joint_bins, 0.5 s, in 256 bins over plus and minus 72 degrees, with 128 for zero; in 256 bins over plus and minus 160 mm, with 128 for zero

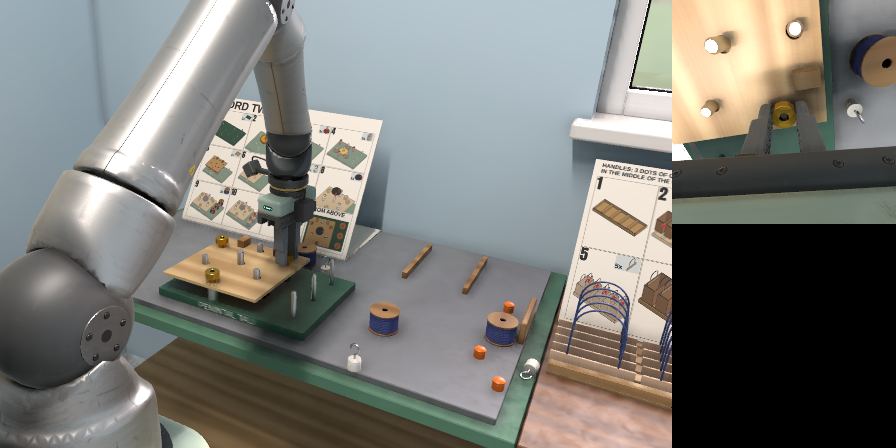R joints 2 43 18 93 -17 47 -61, 592 106 80, 0 0 -100, 100 -10 0, 22. Torso joints 479. Base. Camera -250 -387 539, 84 40 -38, 44 -89 5

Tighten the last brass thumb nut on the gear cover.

110 126 103 128 152 126 216 0 128 128 128 128
